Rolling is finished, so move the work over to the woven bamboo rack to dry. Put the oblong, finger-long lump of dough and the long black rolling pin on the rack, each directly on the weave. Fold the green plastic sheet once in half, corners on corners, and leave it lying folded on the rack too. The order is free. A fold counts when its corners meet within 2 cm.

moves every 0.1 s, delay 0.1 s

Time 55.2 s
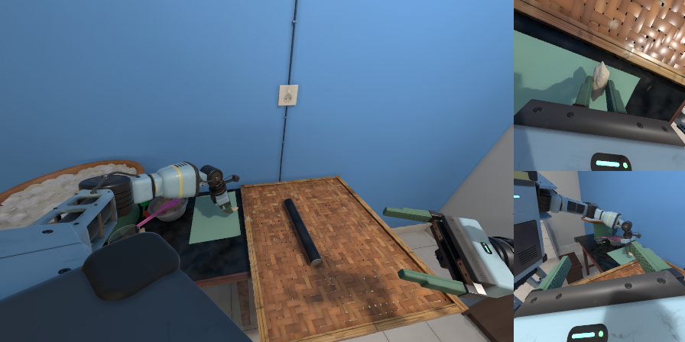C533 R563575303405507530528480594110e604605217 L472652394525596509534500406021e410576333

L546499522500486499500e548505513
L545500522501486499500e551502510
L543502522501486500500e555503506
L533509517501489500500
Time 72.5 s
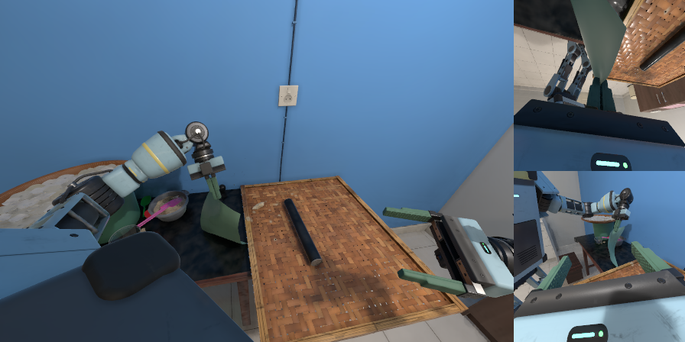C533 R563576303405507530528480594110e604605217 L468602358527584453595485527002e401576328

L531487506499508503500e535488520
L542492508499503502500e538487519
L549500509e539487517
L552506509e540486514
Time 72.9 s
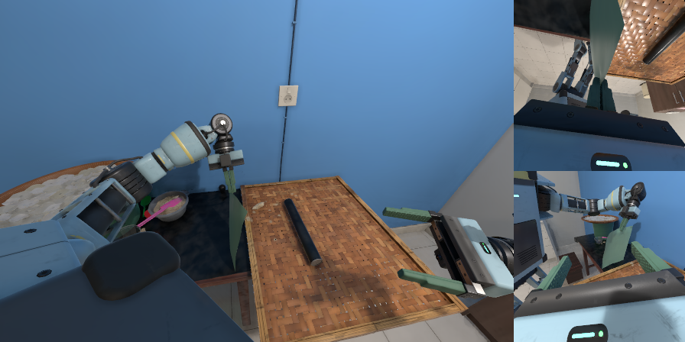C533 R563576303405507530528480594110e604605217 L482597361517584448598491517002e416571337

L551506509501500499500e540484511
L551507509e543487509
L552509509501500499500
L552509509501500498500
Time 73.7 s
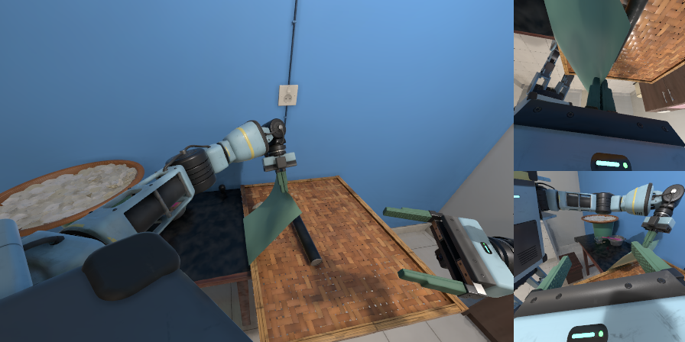C533 R563575303405507530528480594110e604605217 L524603368519584449598488517002e459563341

L511503502
hold
hold
hold
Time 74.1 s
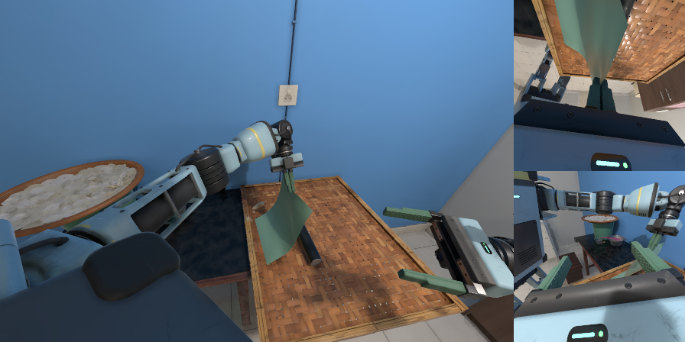C533 R563575303405507530528480594110e604605217 L531605369521584450598486517002e469561339

hold
hold
L490506497501500497500
L480511494501500493500
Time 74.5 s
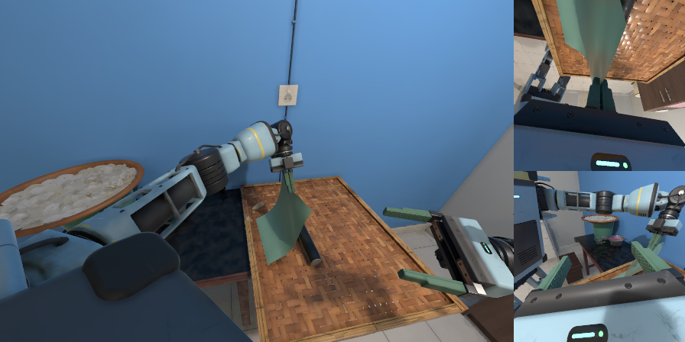C533 R563575303405507530528480594110e604605217 L531605369521584450598485517002e468562339

L469514493501500490500
L464515492501500488500
L461516491501500488500
L461516492502500489500
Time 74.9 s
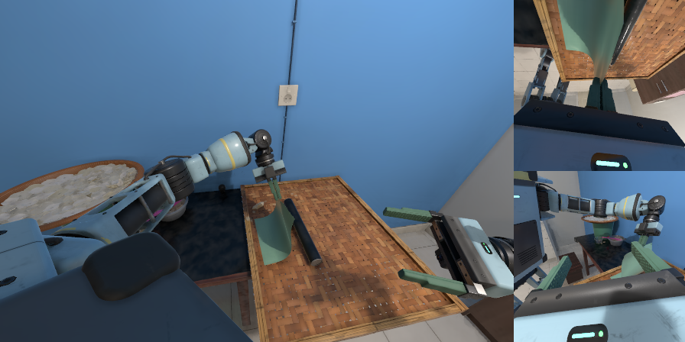C533 R563575303405507530528480594110e604605217 L517611366534581452594470516002e444571342

L463519493502500488500
L467523494502501485500
L470528495502501484500
L474531496503500484500
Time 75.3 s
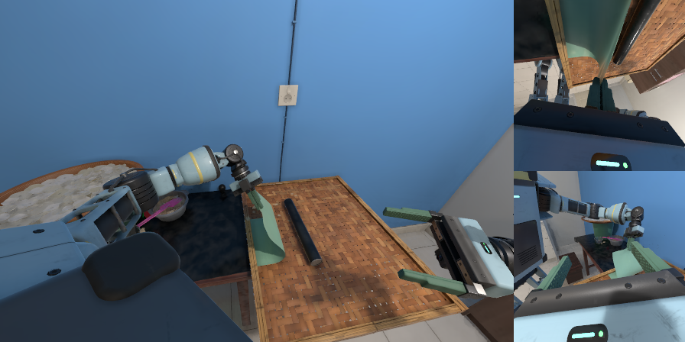C533 R563575303405507530528480594110e604605217 L503619363547575454588454515002e420577336

L477534497503500485500
L478535497502500486500
L480536497502500487500
L480538497503500488500
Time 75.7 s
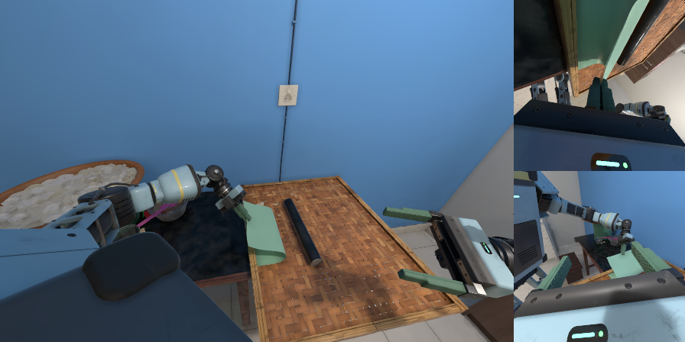C533 R563575303405507530528480594110e604605217 L491636361565562457573433513002e407583329

L480538497502500491500
L479537496501500493500
L482530497501500495500
L486523498501500497500
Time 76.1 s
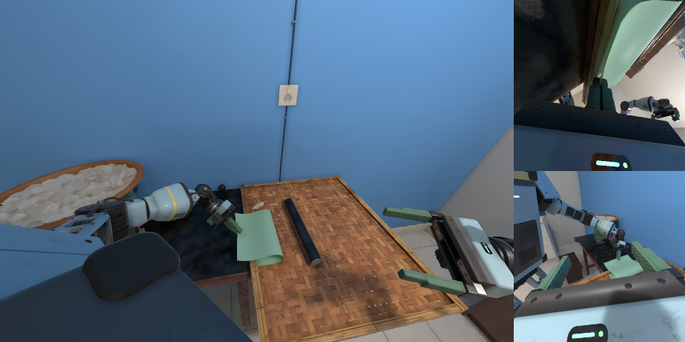C533 R563575303405507530528480594110e604605217 L482652360573554458563423511002e404590323

L493513498
L498505499500500499500
hold
hold
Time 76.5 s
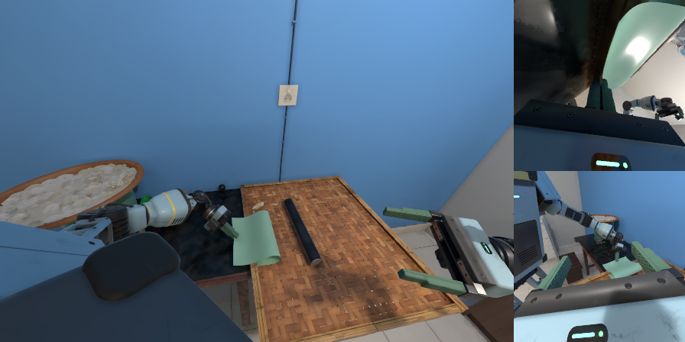C533 R563575303405507530528480594110e604605217 L480657359575552459561421511002e405593322

L500500500500500500518
hold
hold
hold
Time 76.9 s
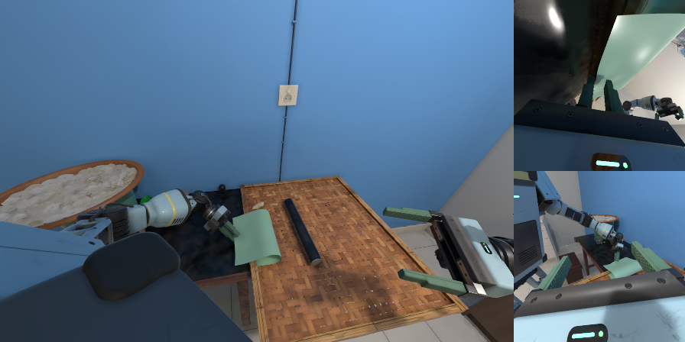C533 R563575303405507530528480594110e604605217 L480657359575552459561421511020e405593322

L499499501
L490493505
L482486511501500501507
L484480511504498504500
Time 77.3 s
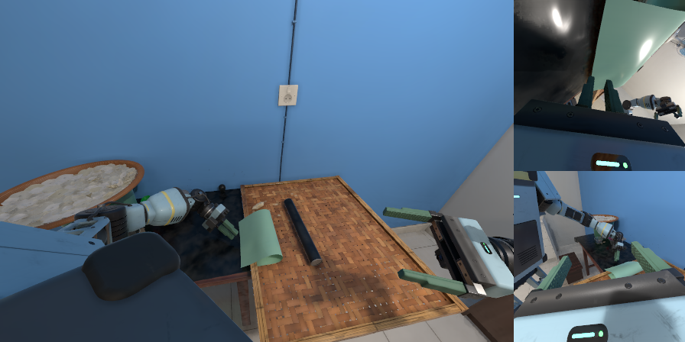C533 R563575303405507530528480594110e604605217 L478655360575552459561421511020e404592322

L492478508508496508507
L499477506510494511500
L504478504511493512507
L508481504512493512500
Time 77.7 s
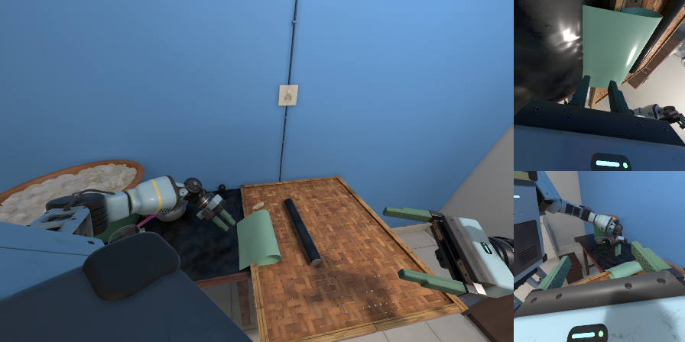C533 R563575303405507530528480594110e604605217 L474645365569567472571429506040e395582322

L513484504511494512505
L525490502510494513500
L539496500510494513505
L548500499510494513500
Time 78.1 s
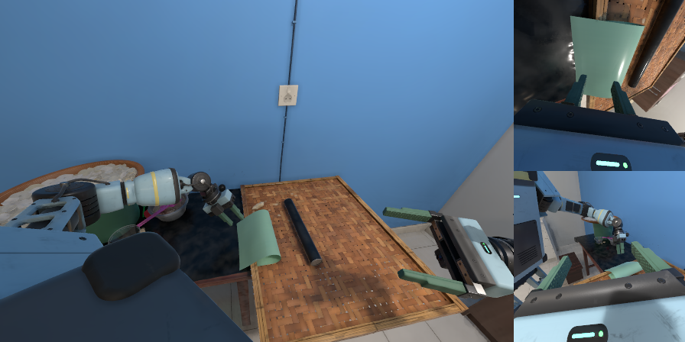C533 R563575303405507530528480594110e604605217 L480640366558581488581442502046e393575323

L550502500510493514504
L549503501510493514500
L550504501510493514505
L550504500510493514500e560512516
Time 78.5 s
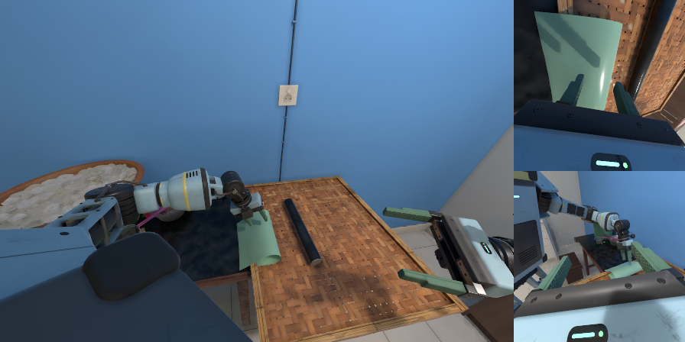C533 R563575303405507530528480594110e604605217 L502640366540592506592460503055e410582330

L549503500510494513505
L549502500510494513500
L549503500510493514505
L550502500510493514500
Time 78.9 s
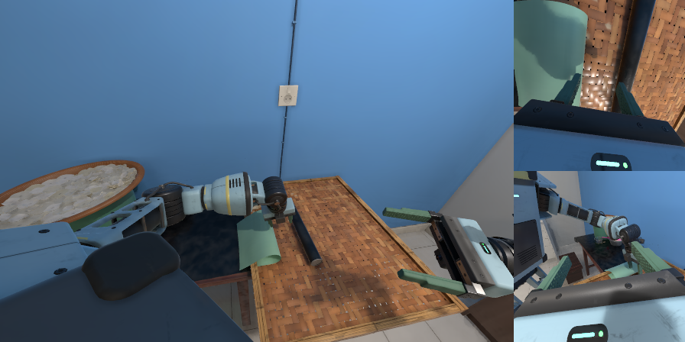C533 R563576303405507530528480594110e604605217 L527642366516595525598481508070e438587336

L548502499510494514500
L539501499509495511500
L527501500506496508500
L513501500503498504500
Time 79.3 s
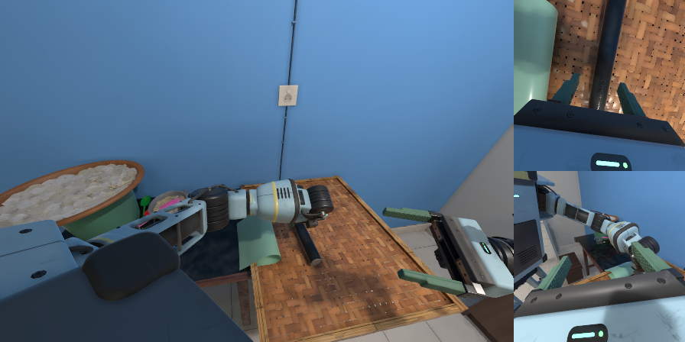C533 R563576303405507530528480594110e604605217 L544642366497593538599497515070e469586332

L504501500501500502505
hold
hold
hold
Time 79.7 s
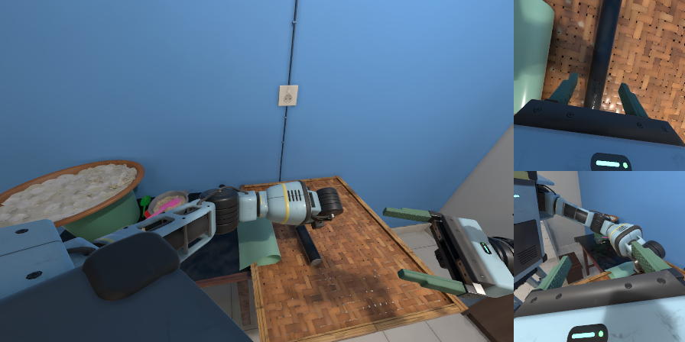C533 R563576303405507530528480594110e604605217 L548643366493591540599501516075e476585330

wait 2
L498509503500499499500
L497519507500499499503
L496524510
L498523510500500500494
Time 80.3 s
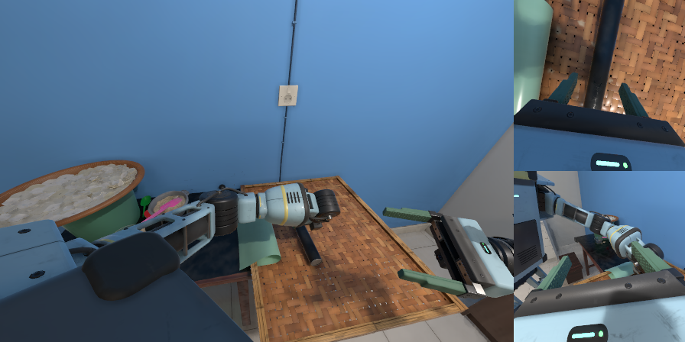C533 R563576303405507530528480594110e604605217 L547647367493591540598500517078e476587330

L498522509
L498521509
L498519508
L499516507
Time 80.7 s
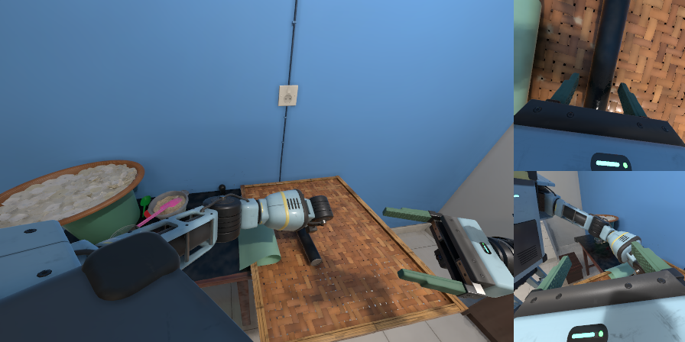C533 R563576303405507530528480594110e604605217 L546657372493592540598500518072e478590327

L500509504
hold
hold
L499500500500500500460
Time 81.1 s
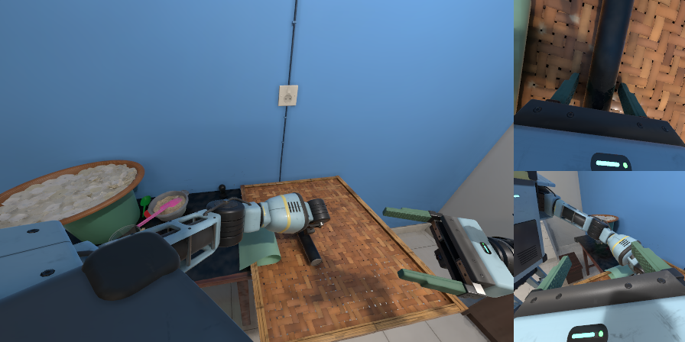C533 R563576303405507530528480594110e604605217 L546661374493591540598500517072e480591325

L500500500500500500460
L500500500500500500460
L500500500500500500460
L500500500500500500490
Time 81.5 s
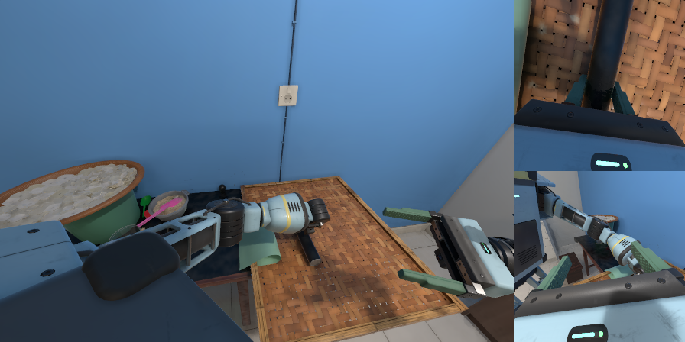C533 R563576303405507530528480594110e604605217 L546661373493591540598500517044e479591325

L500500500500500500490
L500500500500500500490
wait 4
L500487500
L499473500
L494461499
L485459496
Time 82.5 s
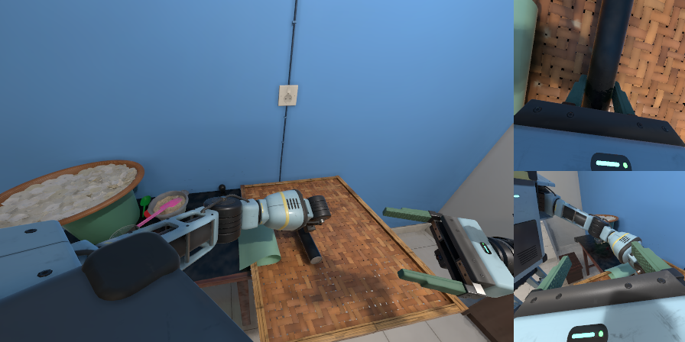C533 R563576303405507530528480594110e604605217 L546655373493591540598500517044e477589328

L471469494
L458485492
L451497490
L450499490
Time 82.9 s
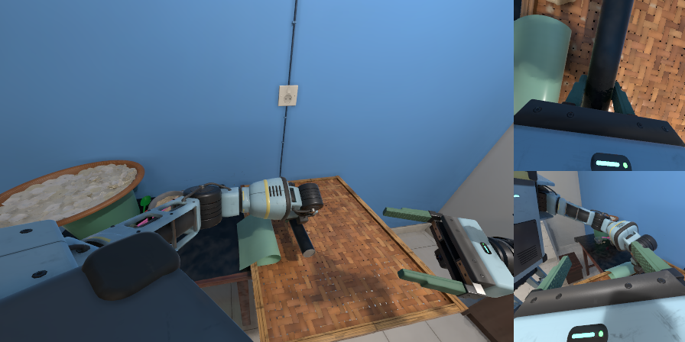C533 R563576303405507530528480594110e604605217 L534643371494591540599499517044e461586335

L451501490
L453502491e453496502
L462502492
L473501494
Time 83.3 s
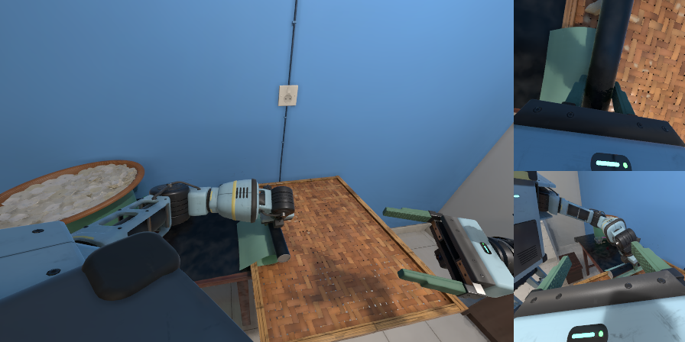C533 R563576303405507530528480594110e604605217 L513643367494591540599499517044e439586337

L486500497
hold
L500500500
hold
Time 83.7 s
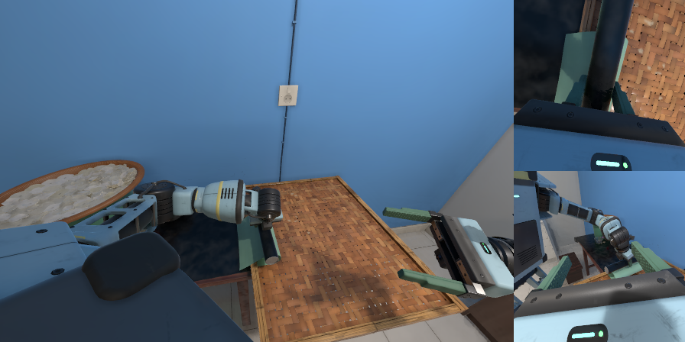C533 R563576303405507530528480594110e604605217 L505643365493591540598500517044e432585336

L499501500
L496508499500501500500
L494516498
L502518500
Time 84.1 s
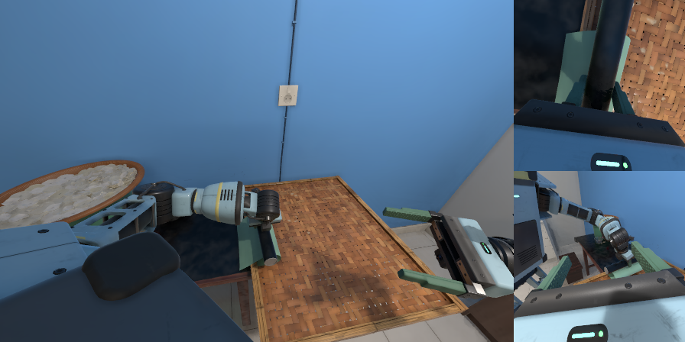C533 R563576303405507530528480594110e604605217 L504645365493591540599500517044e431585336

L513516503501500500500
L521513503
L524511503
L525509504
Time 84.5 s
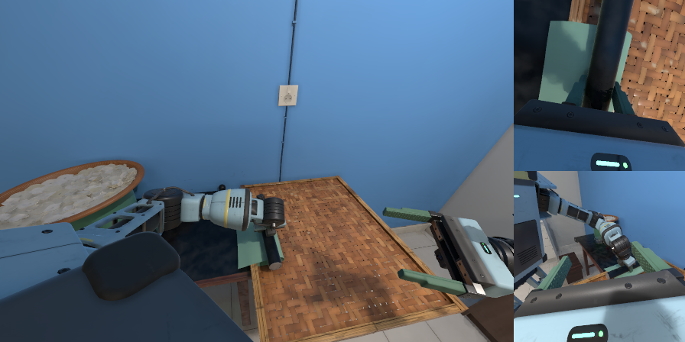C533 R563576303405507530528480594110e604605217 L509652366493591540599500517044e437589335

L526509504
L524509504
L521509504
L517508503
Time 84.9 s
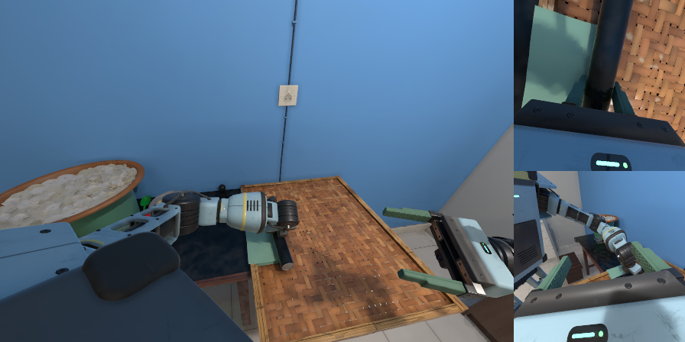C533 R563576303405507530528480594110e604605217 L521657368493591540599500517044e448592334

L513507502
L507504501
L502501500
hold
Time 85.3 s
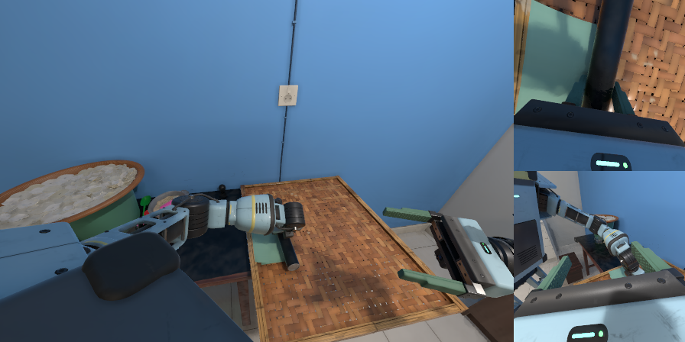C533 R563576303405507530528480594110e604605217 L525660369493591541599500517044e455593332

hold
L500490500
L499478500
L495469499
L488469498499500501500
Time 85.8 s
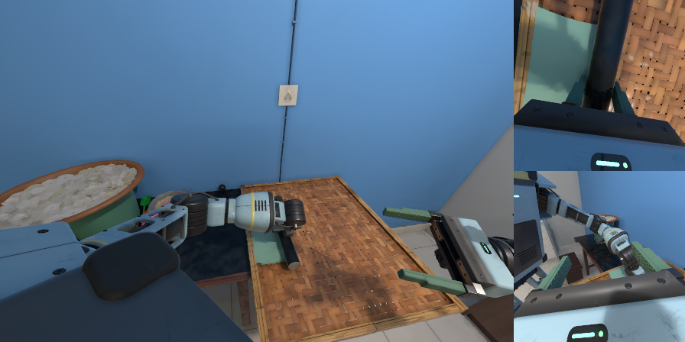C533 R563576303405507530528480594110e604605217 L526656369494591541599500516044e454591333

L476481496e475489507
L466495494e466493504
L469501495
L479501497
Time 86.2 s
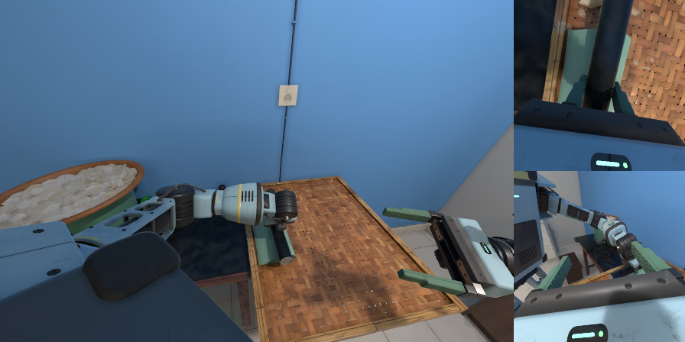C533 R563576303405507530528480594110e604605217 L516647367493591540599500516044e443587336

L490501498
hold
hold
L514500502
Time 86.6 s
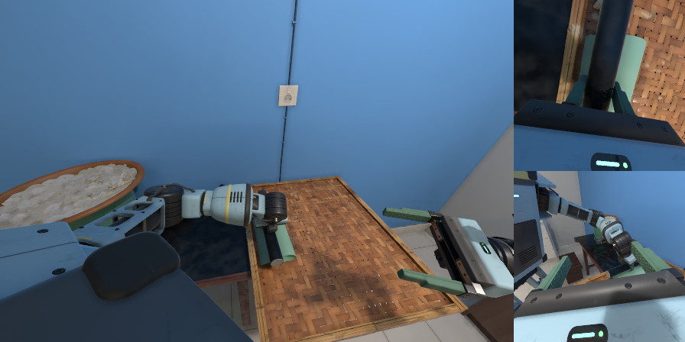C533 R563576303405507530528480594110e604605217 L510647366493591540599500516044e437587336

L529500505
L542500507
L547502508501499499500
L537510506
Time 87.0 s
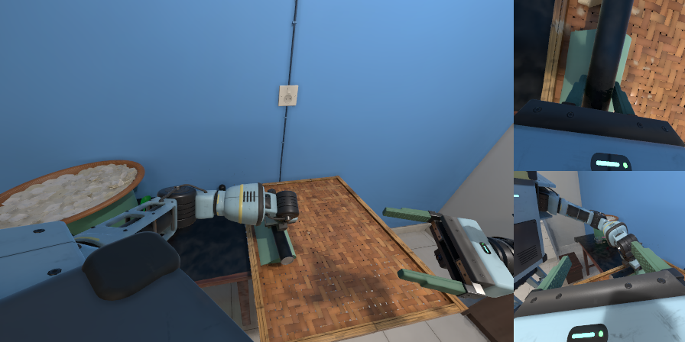C533 R563576303405507530528480594110e604605217 L521648368493592539599501517044e449588336

L521518504
L509522501
L503521500
L500518500
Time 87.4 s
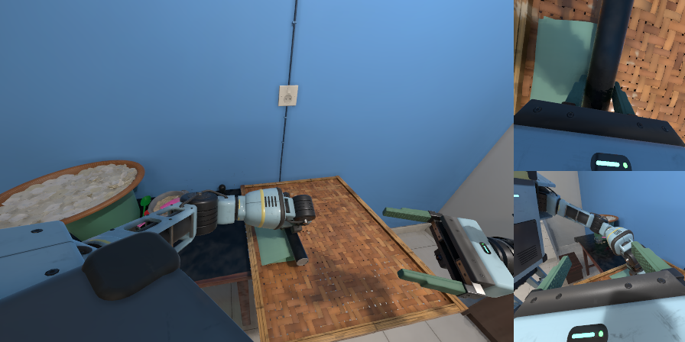C533 R563576303405507530528480594110e604605217 L532655370493591540598500517044e462591332

L499515500
L500509500
hold
hold
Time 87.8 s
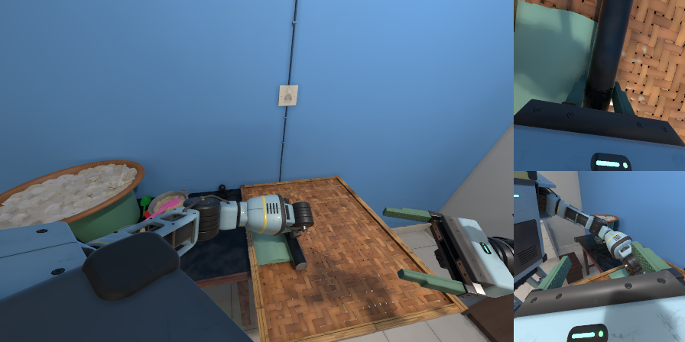C533 R563576303405507530528480594110e604605217 L532661370493591540598500517044e463593331

hold
L499500500
hold
L500494500
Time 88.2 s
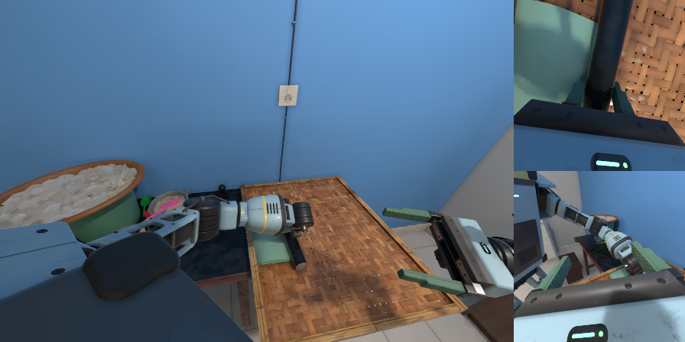C533 R563576303405507530528480594110e604605217 L533661370493591540598500517044e463593331

L500484500
L496474499
L490469498500501500500
L479474496
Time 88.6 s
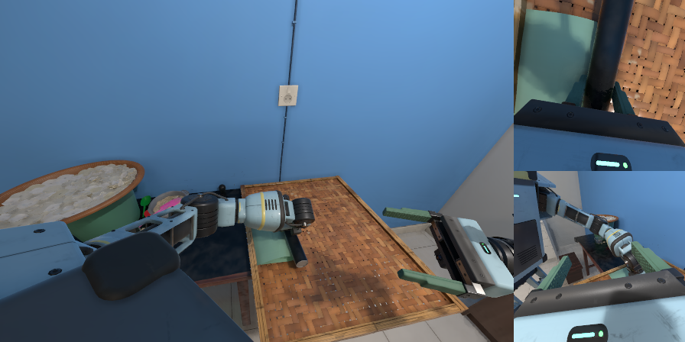C533 R563576303405507530528480594110e604605217 L532655370493591540599500517044e460591332

L466487495
L464502494
L473513495
L484517497
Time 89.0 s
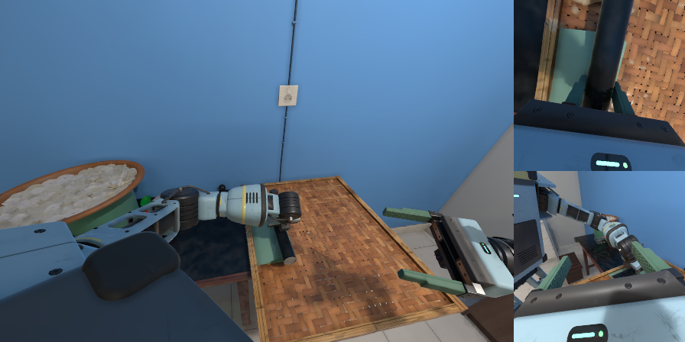C533 R563576303405507530528480594110e604605217 L521648368494591541599499516044e446589335

L494518499
L502514500500500501500
L509506501e511500500
L510495502
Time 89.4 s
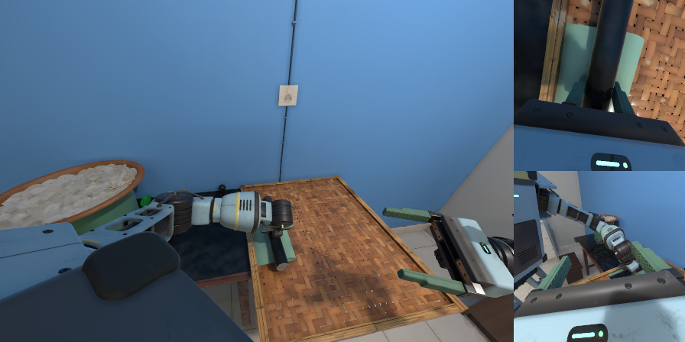C533 R563576303405507530528480594110e604605217 L516656367493591540599500516044e444592334

L505484501
L501479500
L500480500
L500486500
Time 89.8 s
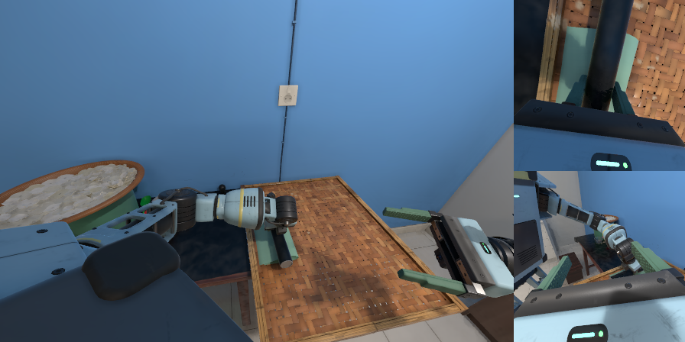C533 R563576303405507530528480594110e604605217 L518651367493591540599500516044e446589335

L500493500
hold
hold
hold
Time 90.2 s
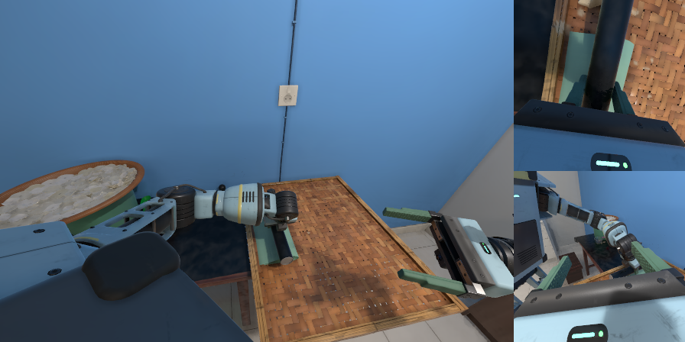C533 R563576303405507530528480594110e604605217 L518647368493591540599501516044e446588336

L513500501
L527501504
L538501506
L544501506500500499500
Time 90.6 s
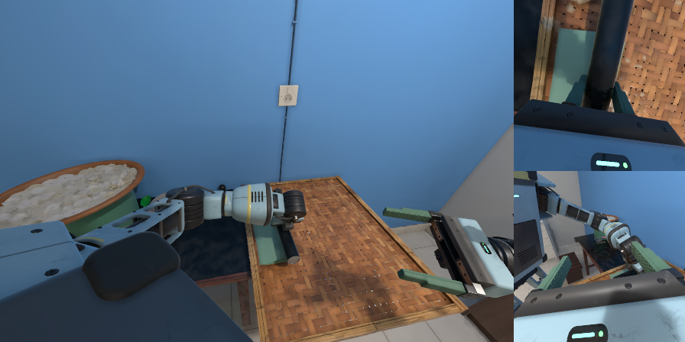C533 R563576303405507530528480594110e604605217 L526648369493591540599501516044e452588335

L543504506
L538510505
L524519503
L510525501
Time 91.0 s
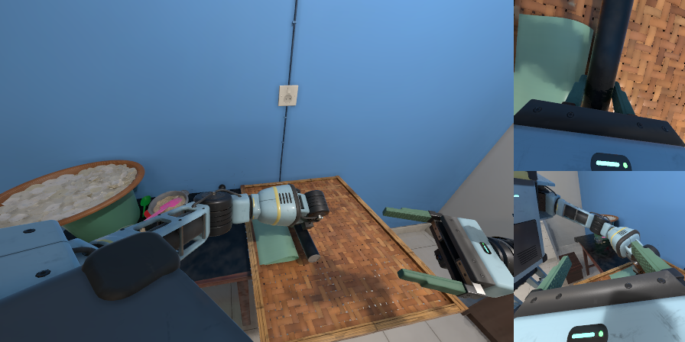C533 R563576303405507530528480594110e604605217 L543651371493592539599500516044e471588331

L499523500
L494517500
L490509499
L487503497
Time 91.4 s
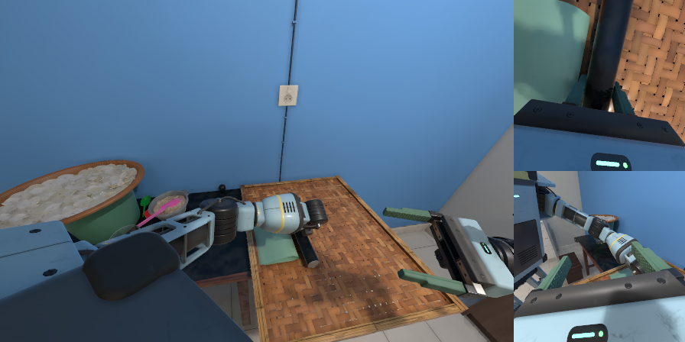C533 R563576303405507530528480594110e604605217 L544660371494592540599500516044e475591327

L486500497
L486500497
L485500498
L487500498
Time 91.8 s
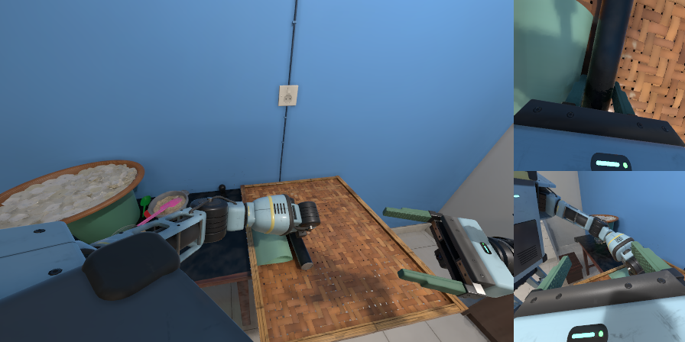C533 R563576303405507530528480594110e604605217 L538661370494592540599500516044e468593329

L493500499
L498499499
hold
L500499500
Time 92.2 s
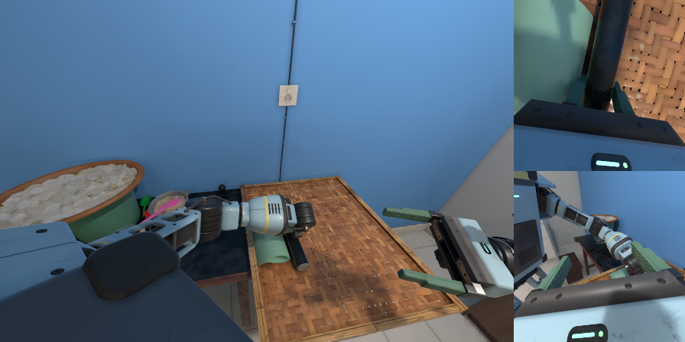C533 R563576303405507530528480594110e604605217 L534661369494592540599500516044e464593330

hold
L504499502
L508499503501499500500
L511498502
L512498503
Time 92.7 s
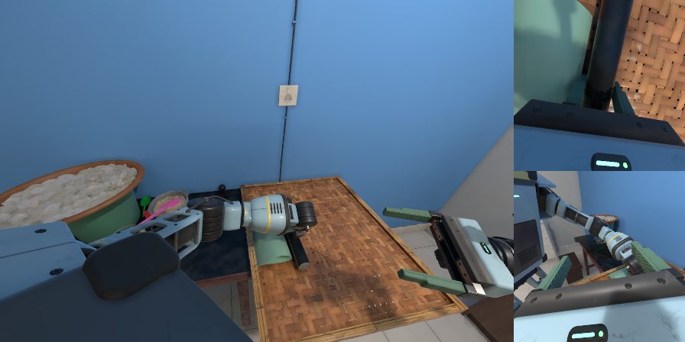C533 R563576303405507530528480594110e604605217 L535661370494592540599500517044e466593330

L518498507
L523497509
L523497507
L519500506
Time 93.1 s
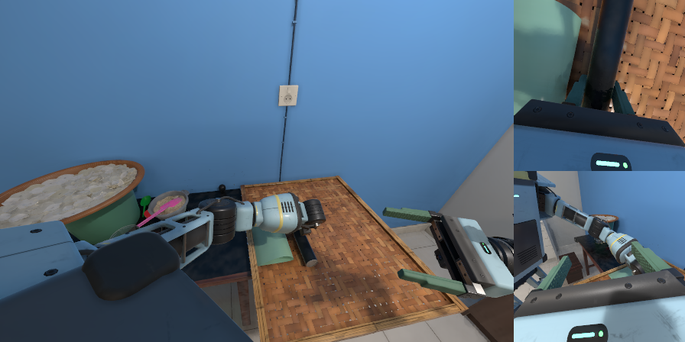C533 R563576303405507530528480594110e604605217 L543660373493591540598500517044e476591327

L514503505
L511503504
L507502502
hold
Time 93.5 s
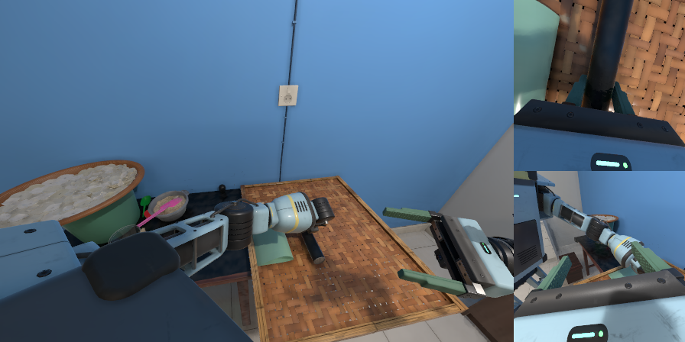C533 R563576303405507530528480594110e604605217 L550661375493591540599500517044e486589322

hold
L499500500
hold
L500501500501500501520
